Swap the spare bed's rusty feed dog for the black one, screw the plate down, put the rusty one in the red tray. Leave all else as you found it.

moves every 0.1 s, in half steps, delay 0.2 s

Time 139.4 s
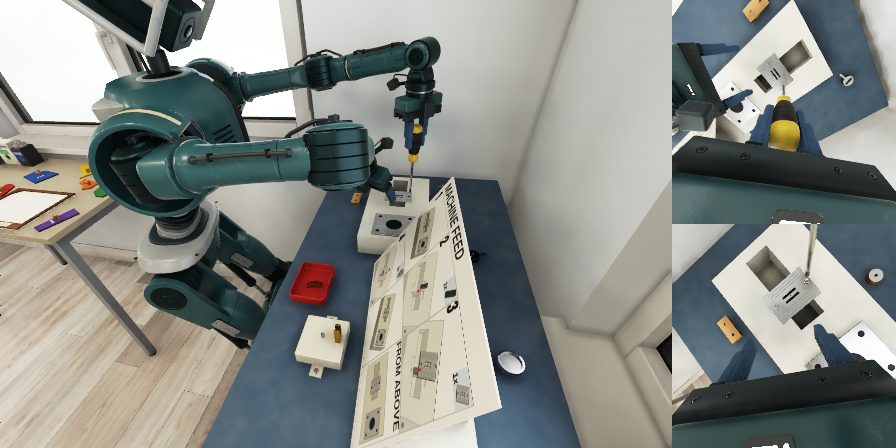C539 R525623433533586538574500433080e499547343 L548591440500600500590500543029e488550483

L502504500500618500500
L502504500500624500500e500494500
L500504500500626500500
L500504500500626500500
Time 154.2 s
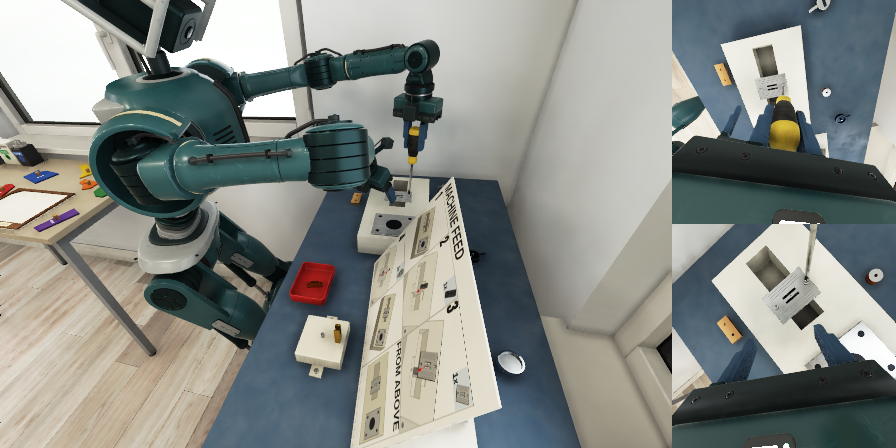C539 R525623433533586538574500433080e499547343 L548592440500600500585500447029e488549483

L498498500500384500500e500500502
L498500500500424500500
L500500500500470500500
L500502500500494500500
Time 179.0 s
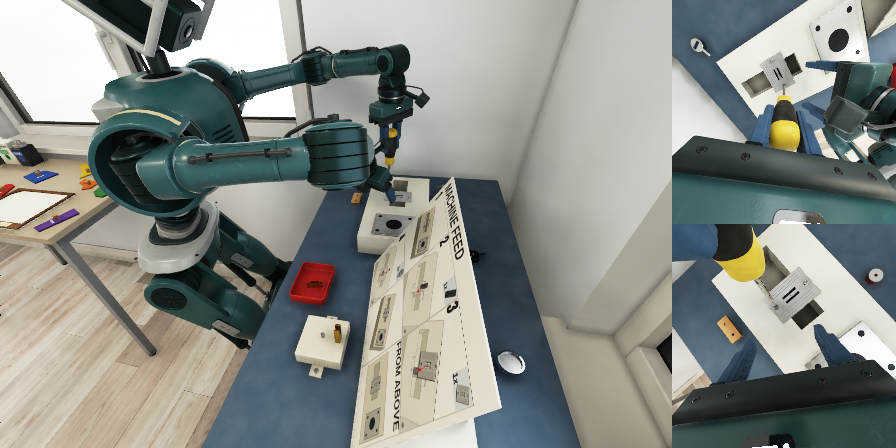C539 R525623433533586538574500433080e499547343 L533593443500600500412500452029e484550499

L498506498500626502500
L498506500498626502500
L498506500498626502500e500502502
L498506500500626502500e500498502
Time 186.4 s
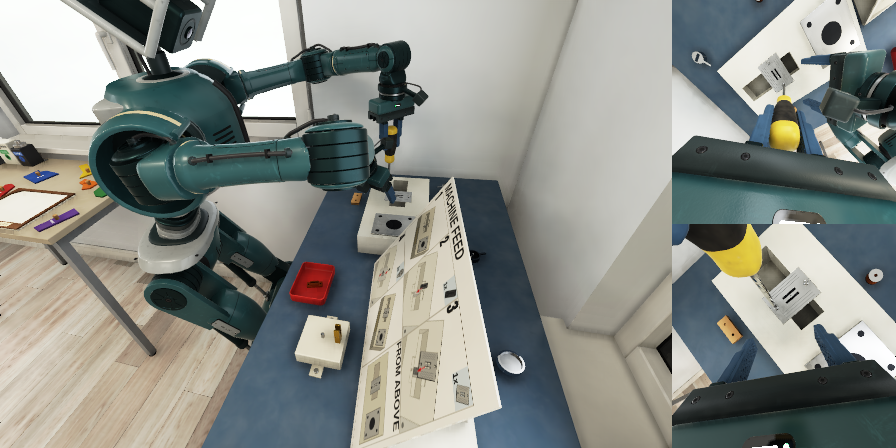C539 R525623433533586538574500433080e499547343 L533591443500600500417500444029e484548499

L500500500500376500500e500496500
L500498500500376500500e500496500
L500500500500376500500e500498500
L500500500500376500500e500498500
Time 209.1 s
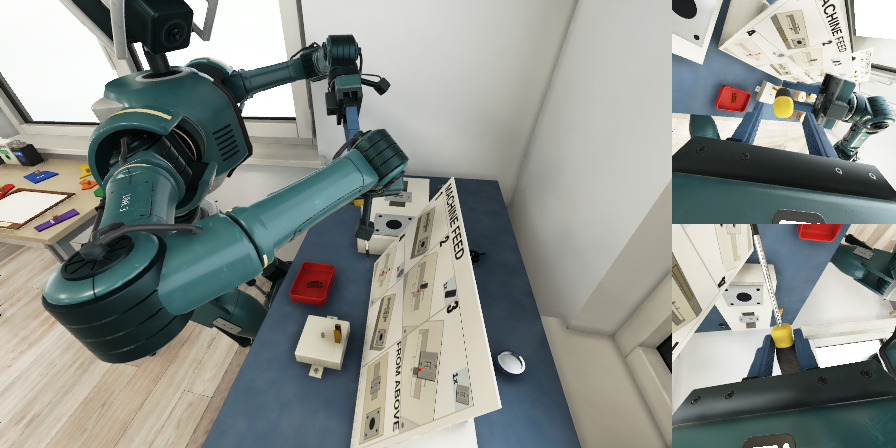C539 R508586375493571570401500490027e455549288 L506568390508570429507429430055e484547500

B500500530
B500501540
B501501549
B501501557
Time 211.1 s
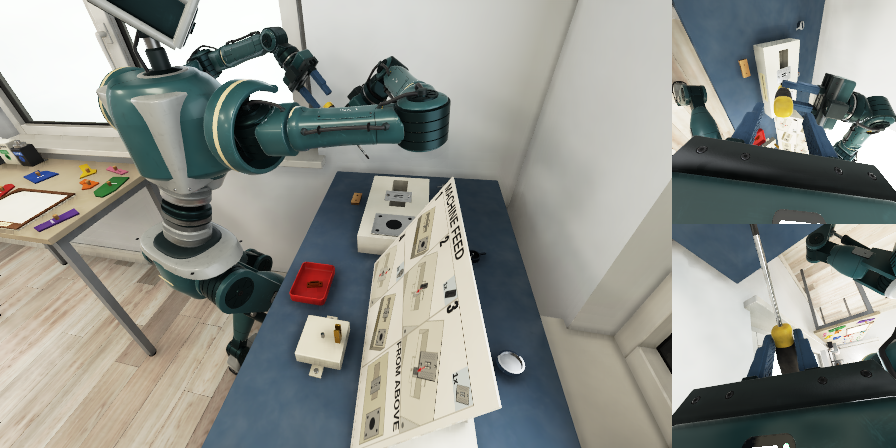C539 R500586472440571538446500416027e534549374 L487568480560570462559429462055e389547531

B500500526
B500500516
B500500507
hold
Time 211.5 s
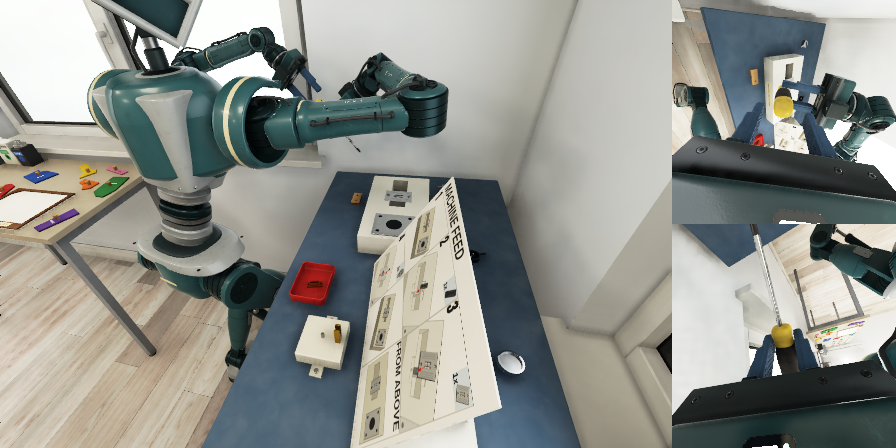C539 R493586481437571532454500411027e538549388 L480568488564570468562429468055e376547528

hold
R521506495494528499500
R544514488490560497500
R565518481487586496500
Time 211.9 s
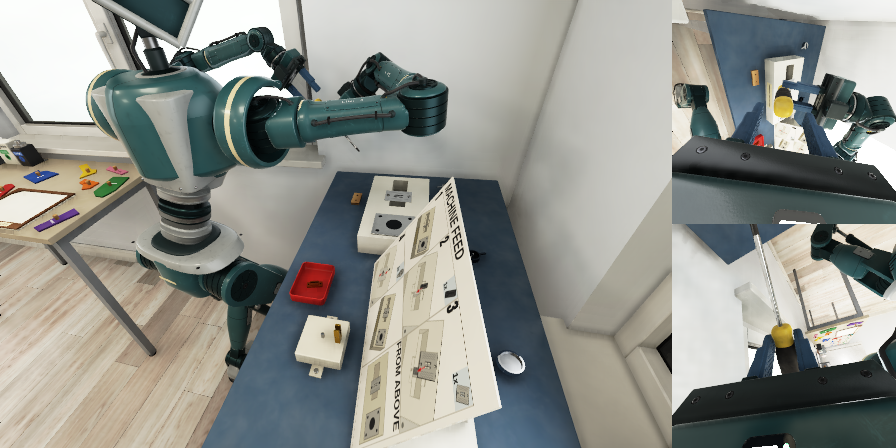C539 R493586481437571532454499411027e538549390 L479568488564570469563429468055e375547528

R574520476484596496500
R580522473481602497500
R584524470481604497500
R586524467482606496500
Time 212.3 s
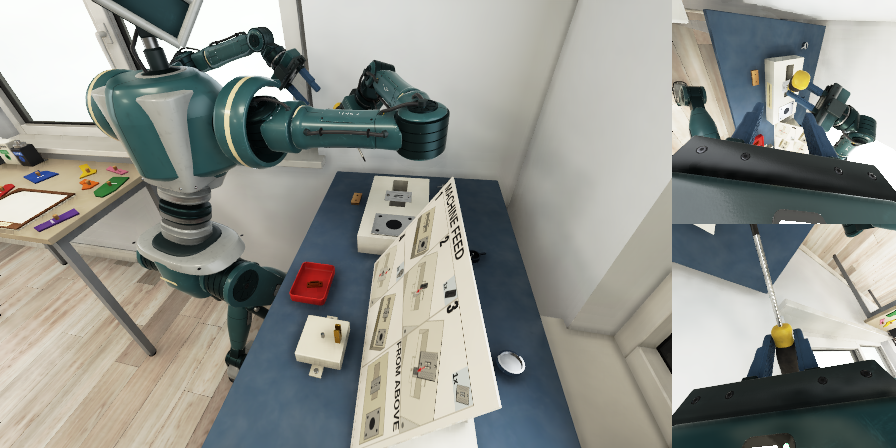C539 R507590477467577555411494455027e535553375 L479568488564570469563429468055e375547528

R585524464482606496500
R583522463481606497500
R582524460482606500500
R579522459486604506500
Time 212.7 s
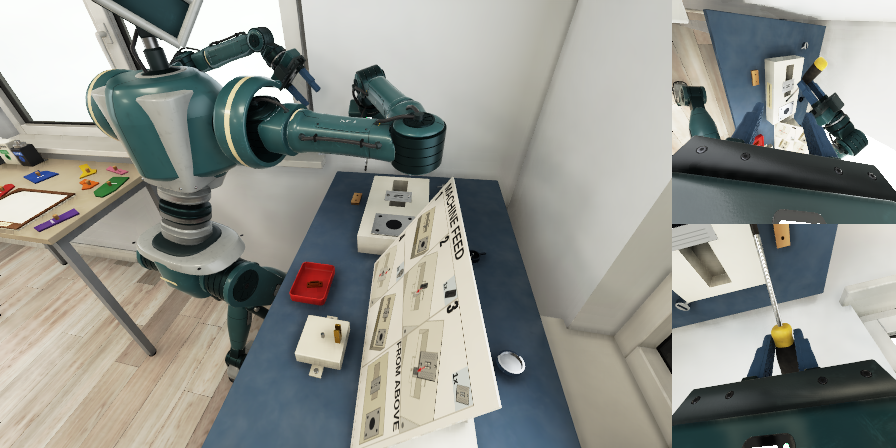C539 R524595470511584553404495528027e532556367 L479568488564570469563429468055e375547528

R575524457492604512500
R573524456495606515500
R569524456497606519500
R566522457499604520500e509488527 Le501500498
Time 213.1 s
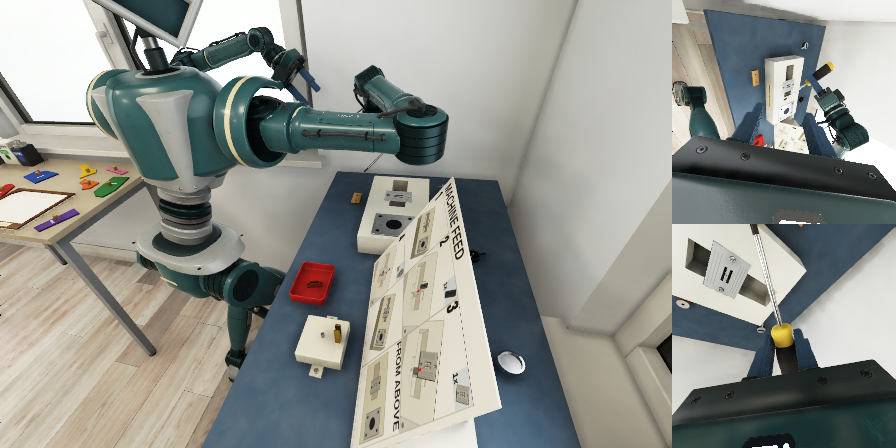C539 R539600461536589527449495586027e534554372 L479568488564570469563429468055e375547528

R563522458500604518500
R563520458498604517500
R561524459500604518500
R565524459503604517500
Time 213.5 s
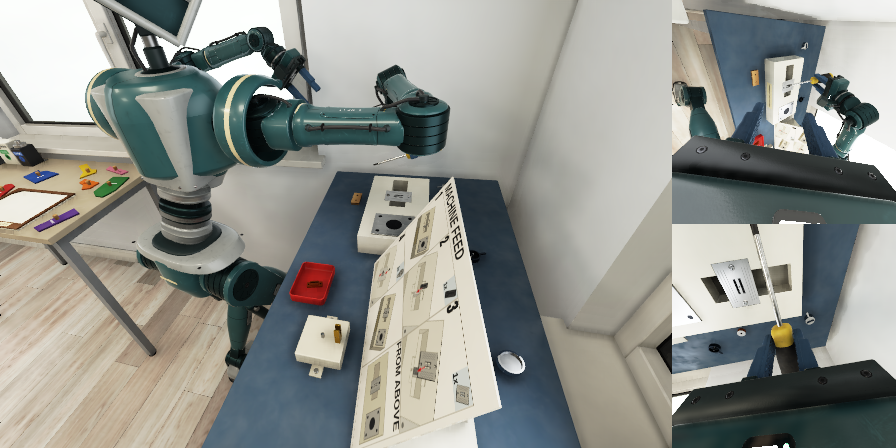C539 R553604453533594499523493597027e535553378 L479568488564570469563429468055e375547528

R568524458505604516500
R577524458508602511500
R584526457513600504500e502498505 Le501500498
R592530454515600501500
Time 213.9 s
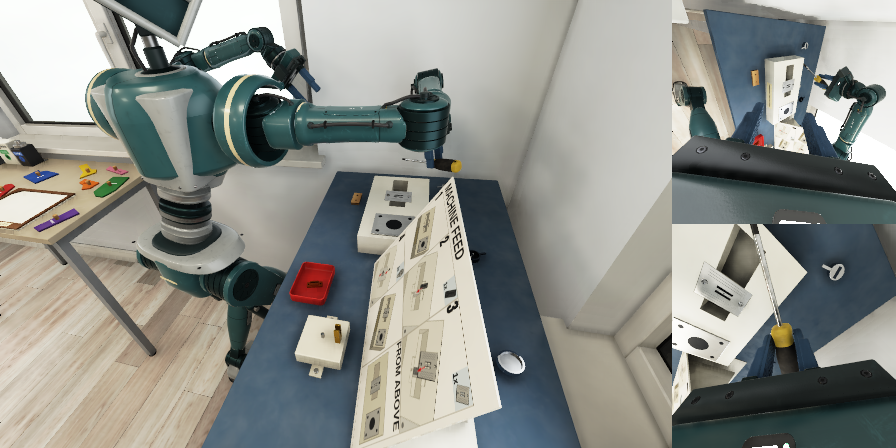C539 R567609444513598483583499555027e537553382 L479568488564570469563429468055e375547528

R594530455516598499500
R593538457515594501500
R586548462515586501500
R560572474510560498500
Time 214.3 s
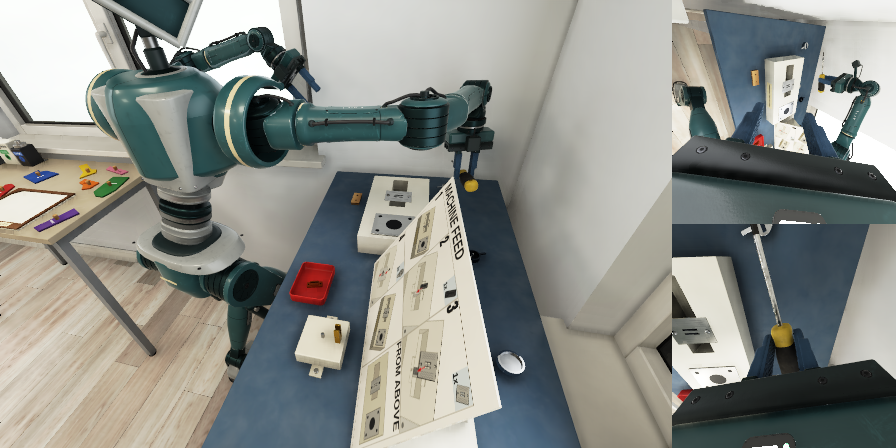C539 R586615435500599489599498487027e537553384 L479568488564570469563429468055e375548528

R529594486504530497500
R509594495501510498500
R503574499
R499540502
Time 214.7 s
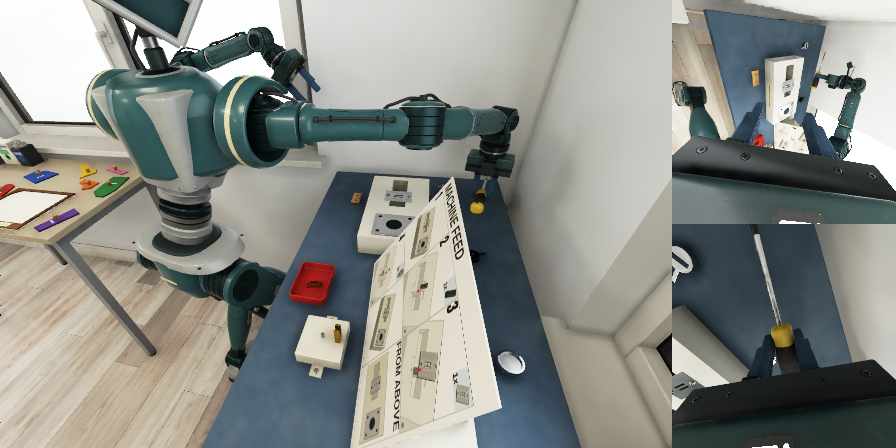C539 R597631430497600495587500451027e538557390 L479568488564570469563429468055e375547528

hold
hold
R500500500
hold
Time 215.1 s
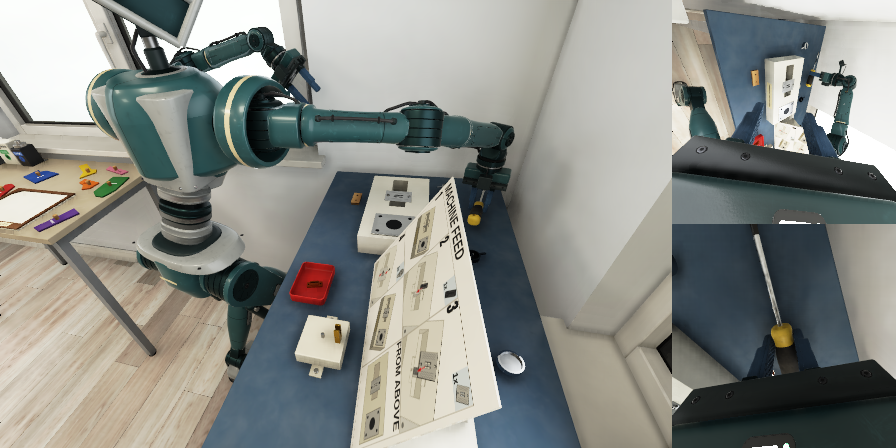C539 R597639431497600495587500451027e539560393 L479568488564570469563429468055e375547528

R500500500
hold
hold
R500498500
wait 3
R498512499
R499524497
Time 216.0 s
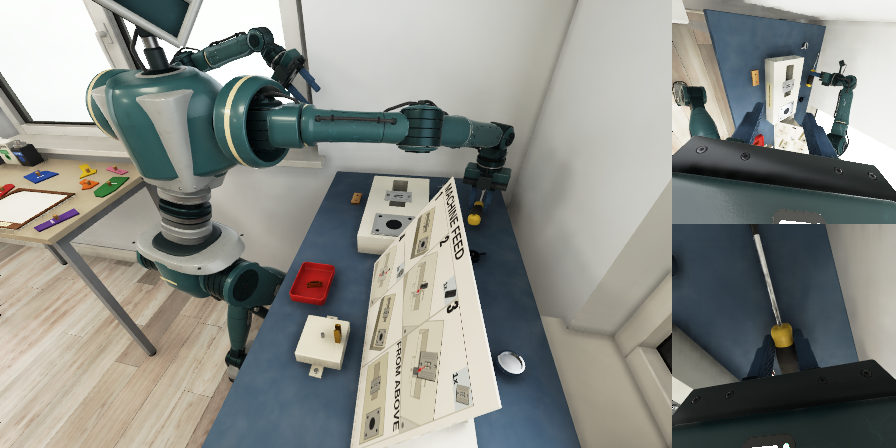C539 R597639431497600495587500451027e539560393 L479568488564570469563429468055e375548528

R499526497
R500518500
R500508500
hold
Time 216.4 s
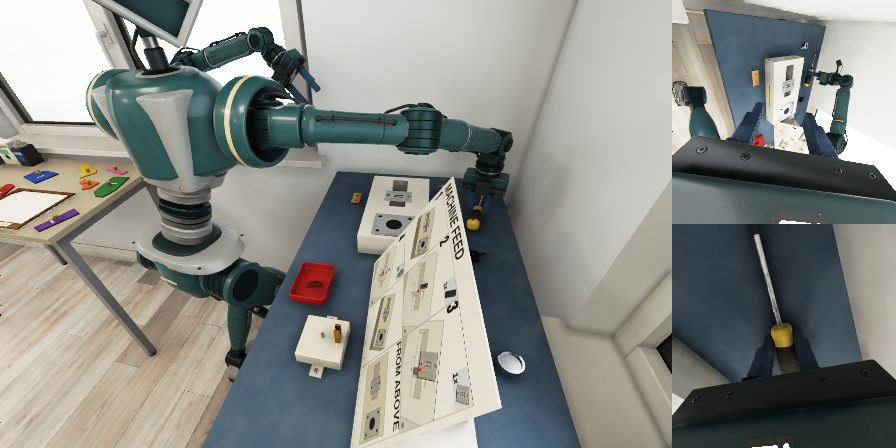C539 R597643430497600495587500451027e539562394 L479568488564570469563429468055e375548528

R500500500
hold
R500500500500500500523
hold
hold
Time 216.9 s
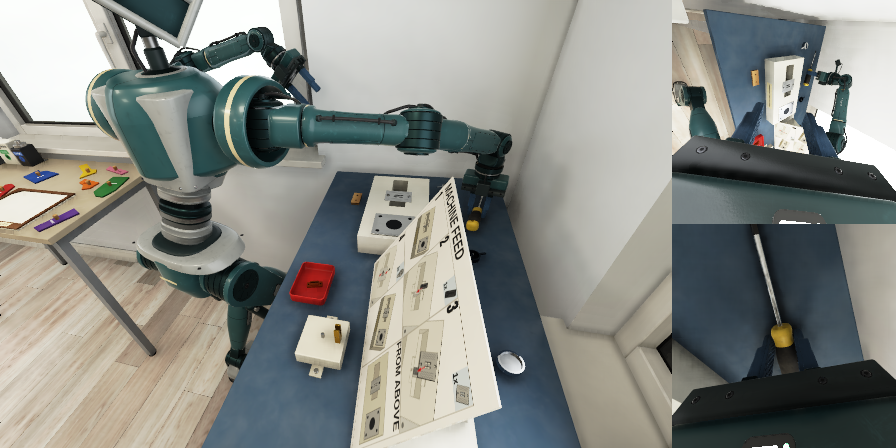C539 R597644430497600495587500451028e539562395 L479568488564570469563429468055e375547528

hold
hold
hold
Re498508495
hold
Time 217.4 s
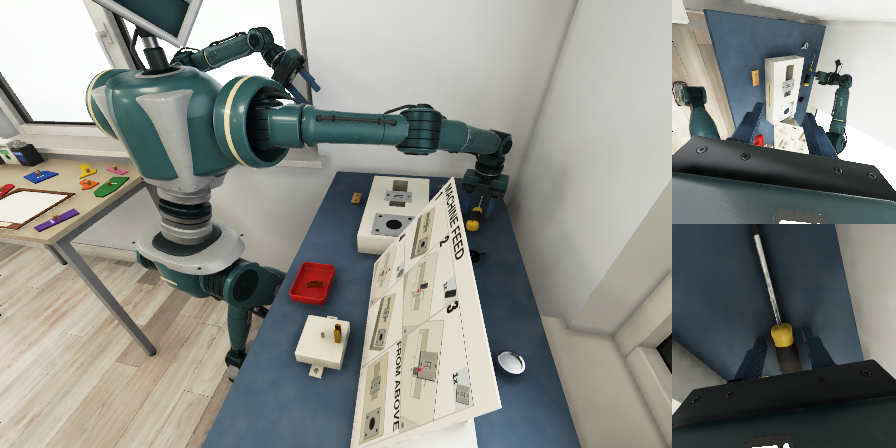C539 R597644430497600495587500451050e539562395 L479568488564570469563429468055e375548528

Re497518492
hold
Re496520494
hold
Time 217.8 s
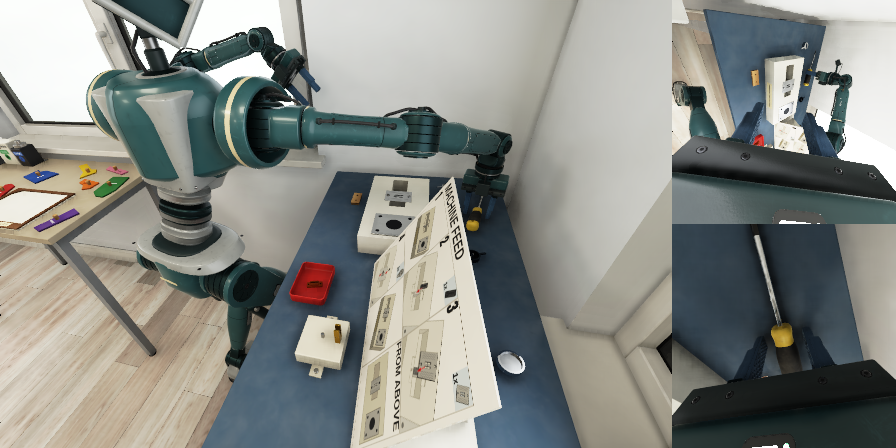C539 R597643430497600495587500451050e538564394 L479568488564570469563429468055e375548528

Re496520494
Re496522494
Re496522496
Re495520497
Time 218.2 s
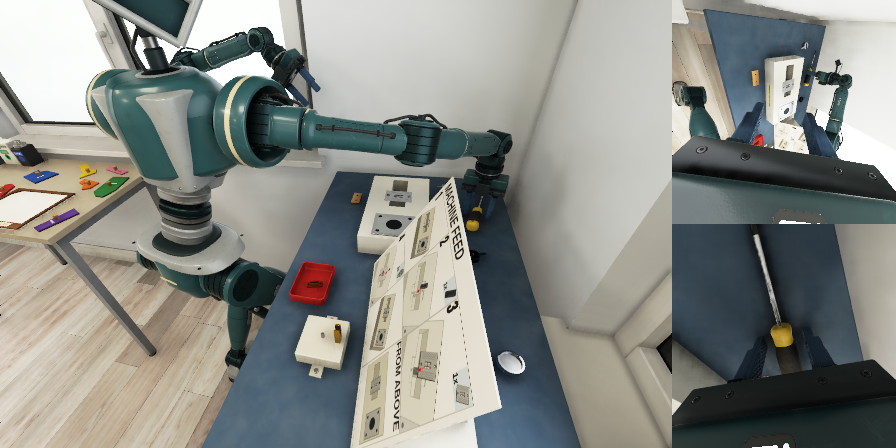C539 R597643430497600495587500451050e538567393 L479568488564570469563429468055e375548528

hold
Re496520500
Re494524499
Re494526499
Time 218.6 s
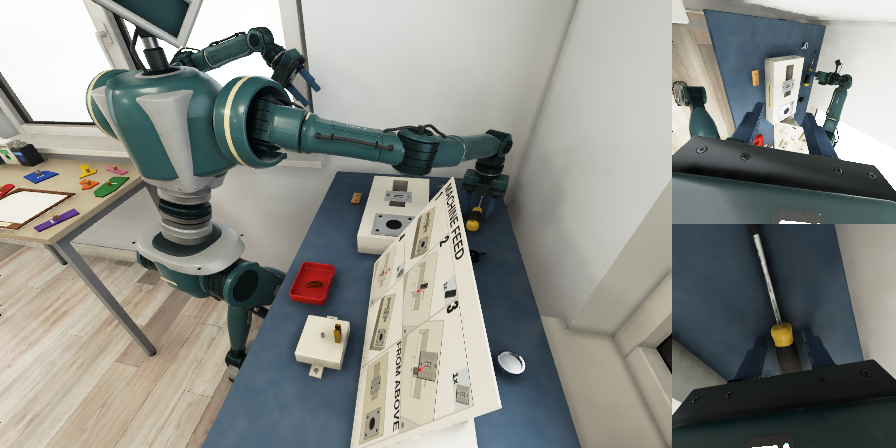C539 R597644430497600495587500451050e537571392 L479568488564570469563429468055e375548528

Re495522502
R499492502
R500474500
R501452498e502488487
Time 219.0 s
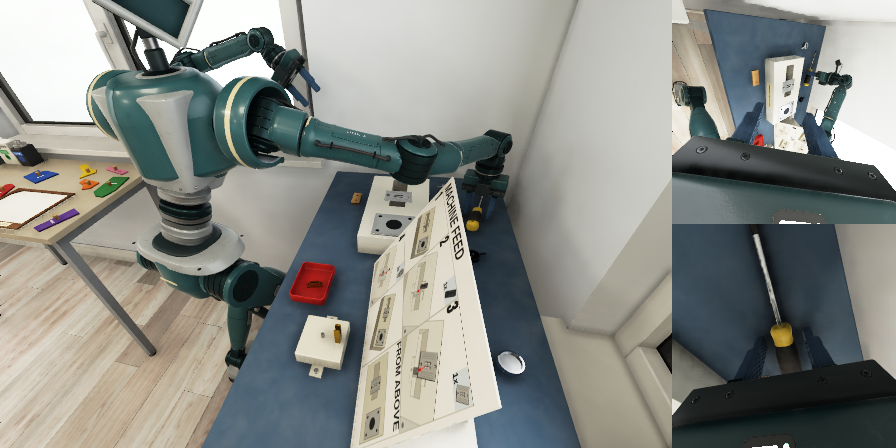C539 R597644430497600495587500451050e536576392 L479568488564570469563429468055e375548528

R500438500
R499434502
R500430500
R496430500
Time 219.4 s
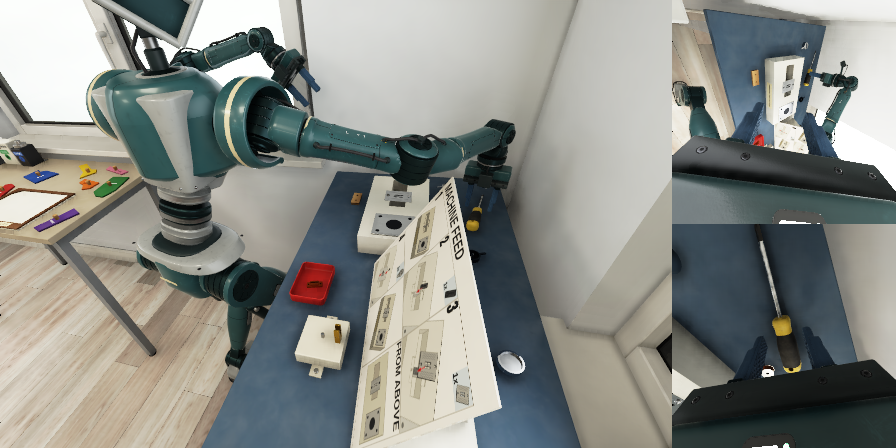C539 R597635430497600495587500451050e536575390 L479568488564570469563429468055e375548528

R487430503
R477432506
R463436511
R452440512
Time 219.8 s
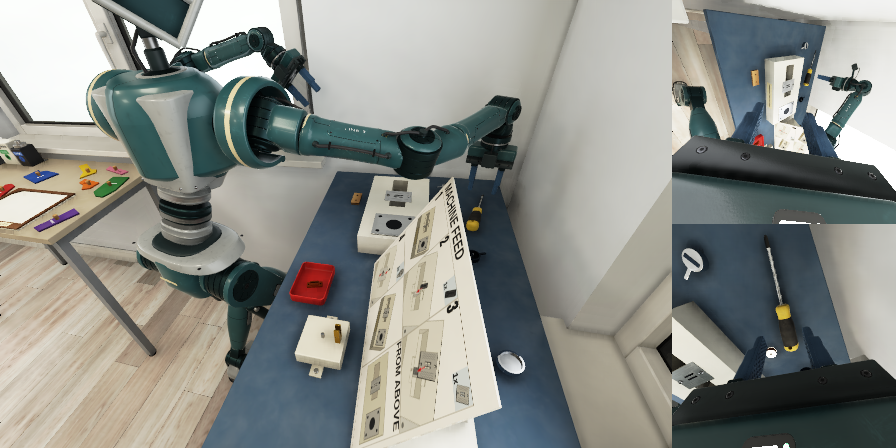C539 R596621430497600495587500451050e537570388 L479568488564570469563429468055e375548528

R445442513
R449448513
R461462512e496512494
R472472511e496550516
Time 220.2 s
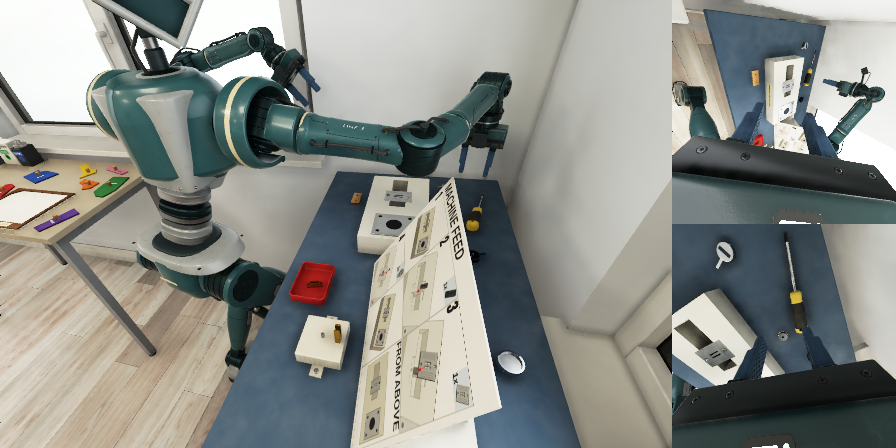C539 R587608433498600495587500451050e536565381 L479568488564570469563429468055e375548528

R481486502e495560520
R492494498e496536513
hold
hold
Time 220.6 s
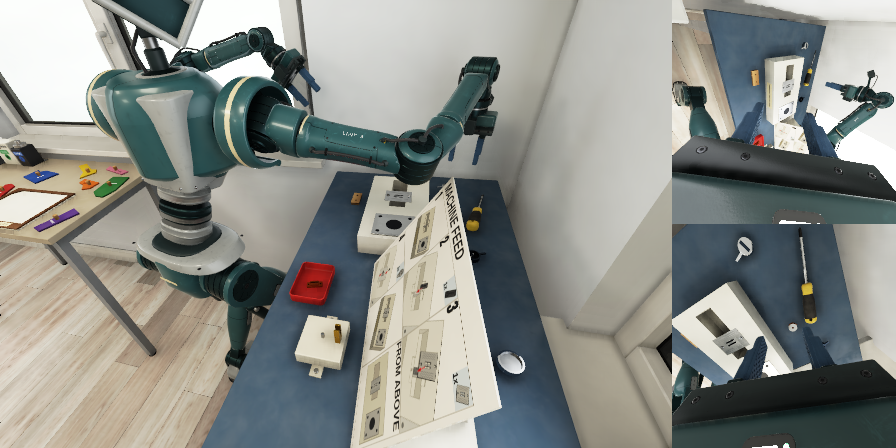C539 R580601435497600496587500451050e535571382 L479568489564570469563429468055e375548528

hold
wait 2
R500502500
hold
hold
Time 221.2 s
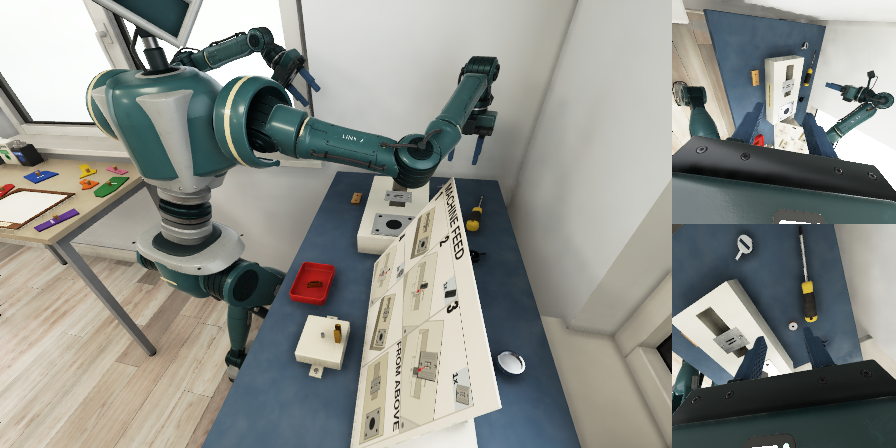C539 R580601434497600495587500451050e535572383 L479568488564570469563429468055e375548528

hold
R500496500 L500496500
R500484500e499484497 L500484500e500484500
R500466500e499466497 L500466500e500466500
R500452500e500454500 L500452500e500454500
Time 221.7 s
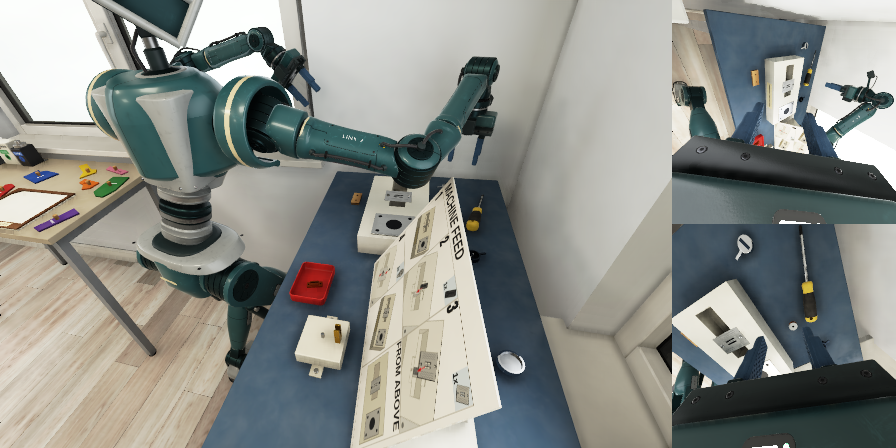C539 R580601434497600495587500451050e535572383 L479568489564570469563429468055e375547528

R500444500e501454503 L500446500e501450498
R500454500e501460503 L500454500e500458500
R500460500e500462500 L500460500e500462500
R500466500e498464499 L501464498e500464500
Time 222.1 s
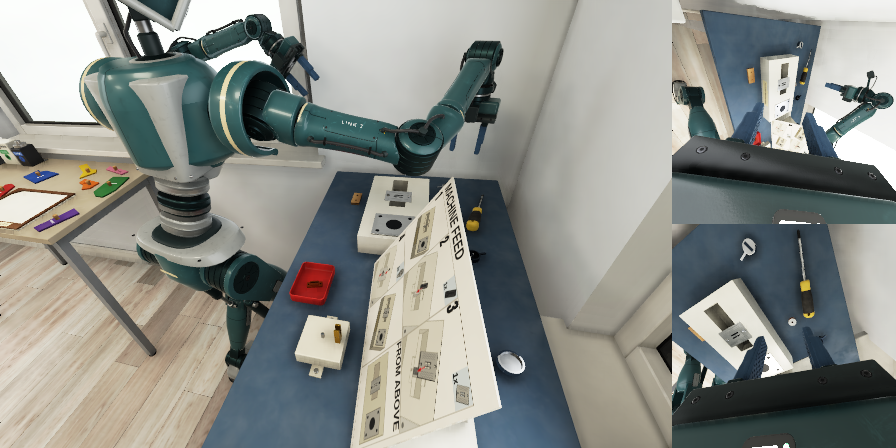C539 R580592434497600495587500451050e535564383 L479559489564570469563429468055e375539528

R500460500e498460499 L500462500e500460500
R500466500e497458496 L498466499e497460501
R500480500e498470495 L500480500e497472501
hold
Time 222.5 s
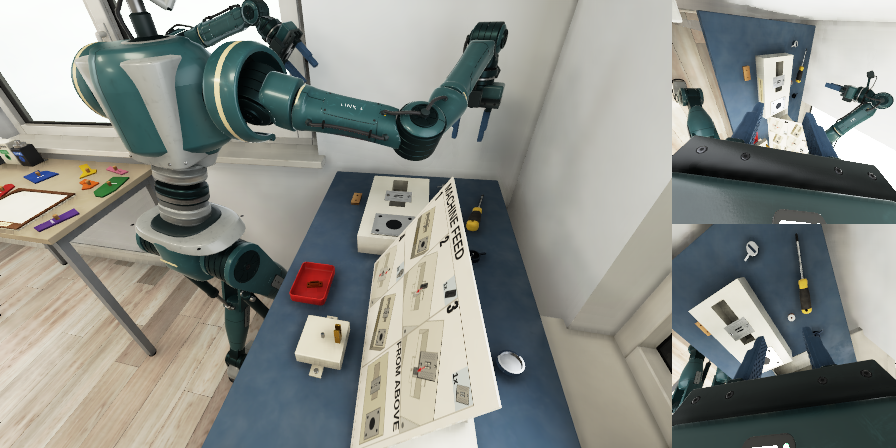C539 R580584434497600495587500451050e535556383 L479551488564570469563429468055e375531528

hold
hold
hold
L486492469490510502500
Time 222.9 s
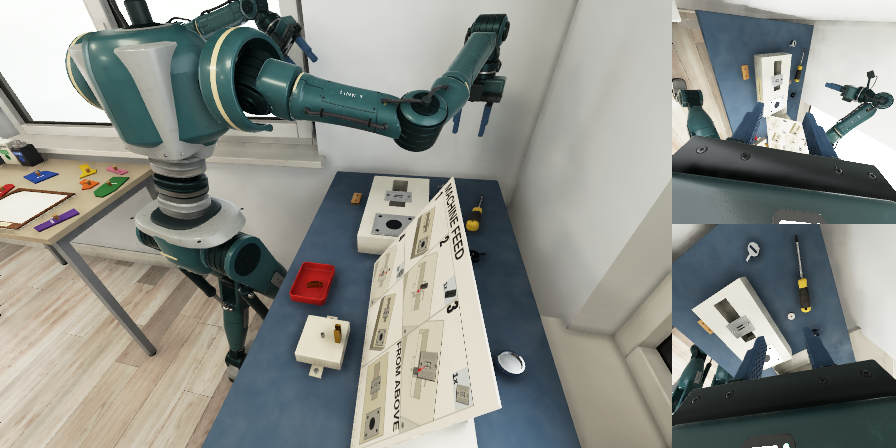C539 R580581434497600495587500451050e535552383 L479549488564570469563429468055e375527528

L476484437480520504500
L468480421474524503500
L467480423474524503500
L467482423475526505500
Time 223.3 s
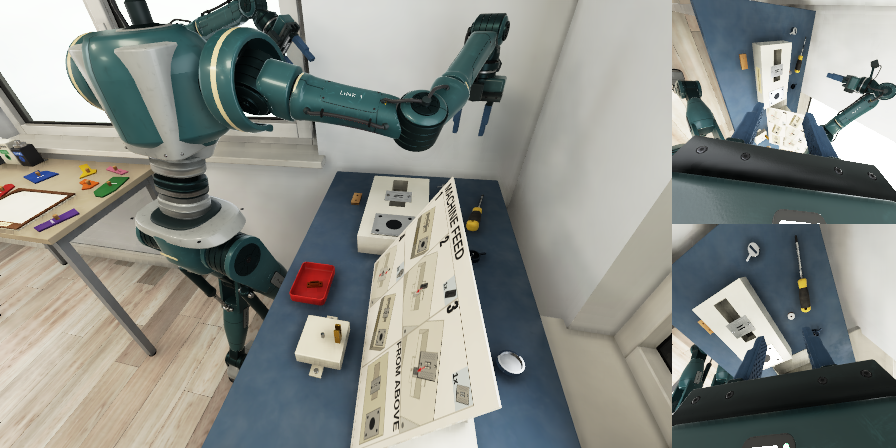C539 R580581434497600495587500451050e535552383 L477547482561569460561428469055e376529528

L468482426476524504500
L479486452483516503500
hold
hold
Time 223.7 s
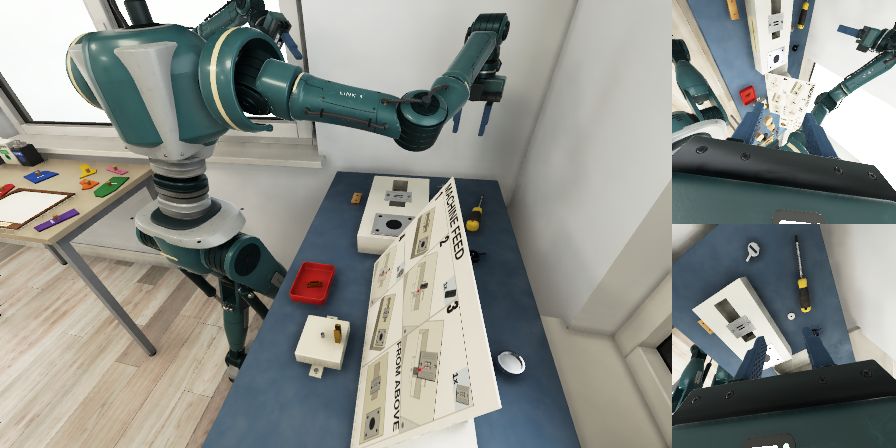C539 R580581434497600495587500451050e535552383 L470543467550561439558424472055e378535528

hold
hold
hold
hold
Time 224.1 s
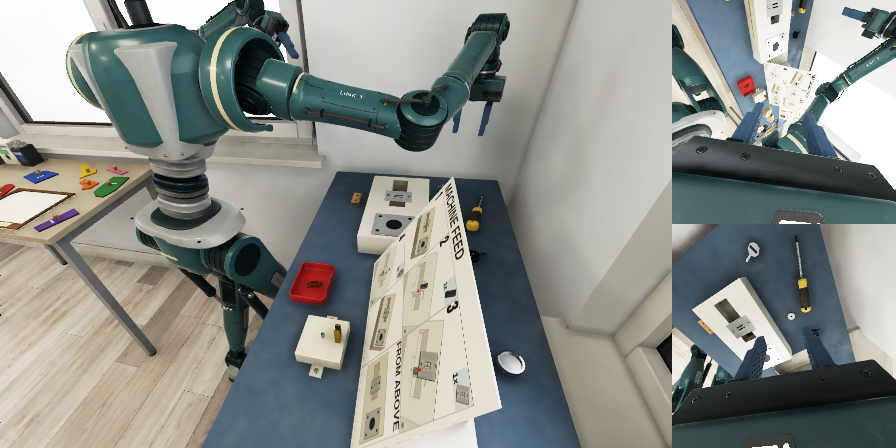C539 R580581434497600495587500451050e535552383 L469542464548559435558423472055e379536528

hold
hold
hold
hold
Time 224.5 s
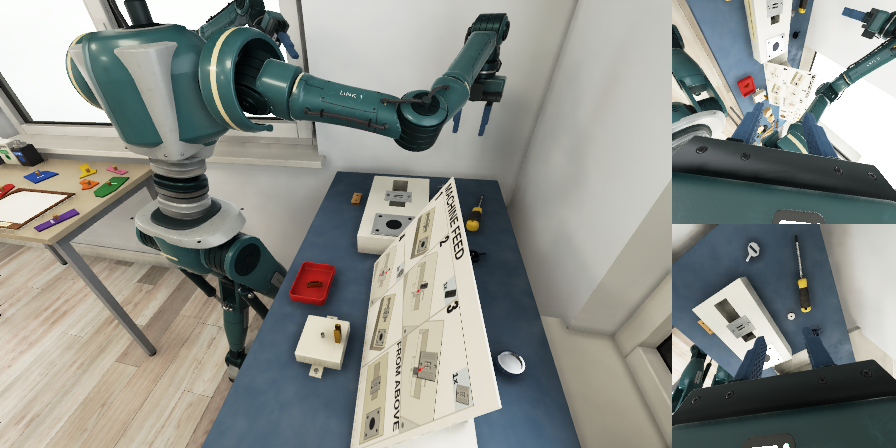C539 R580581434497600495587500451050e535552383 L469542464548559435558423472055e379536528

hold
hold
hold
hold
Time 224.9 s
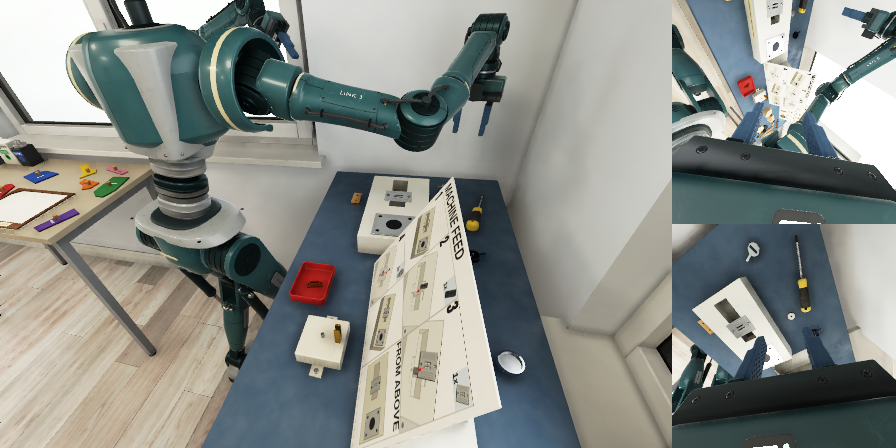C539 R580581434497600495587500451050e535552383 L469542464548559435558423472055e379536528

done
